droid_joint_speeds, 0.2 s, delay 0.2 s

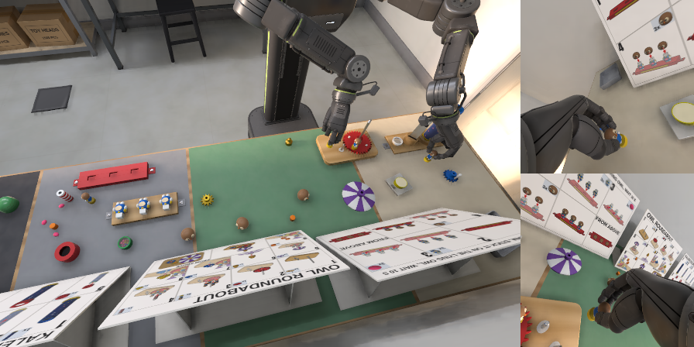R joints 114 18 -124 96 -107 72 -68, 579 -88 117, 0 0 -100, 86 -51 0, 13, tips 12 25 104, 20 48 105, 5 52 105, -8 35 48, -18 34 44. L joints 94 29 -106 69 60 -69 83, 686 220 87, 1 0 -100, -84 -54 -1, 14, tips 12 -24 104, 20 -49 106, 5 -52 106, -9 -35 47, -18 -35 43. Torso joints 631. Base. Camera 985 -435 726, -48 14 -87, 23 97 3

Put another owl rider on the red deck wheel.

[-0.03, -0.32, 0.11, 0.02, 0.04, 0.11, 0.21, 0.99, 0.000, 0.000, 0.000, 0.000, 0.000, 0.000, 0.000, 0.000, 0.000, 0.000, 0.000, 0.000, 0.000, 0.000, 0.000, 0.07, 0.09, 0.02, 0.25, -0.04, -0.07, 0.08, 0.99, 0.000, 0.000, 0.000, 0.000, 0.000, 0.000, 0.000, 0.000, 0.000, 0.000, 0.000, 0.000, 0.000, 0.000, 0.000, 0.000, 0.000, 0.000, 0.00]
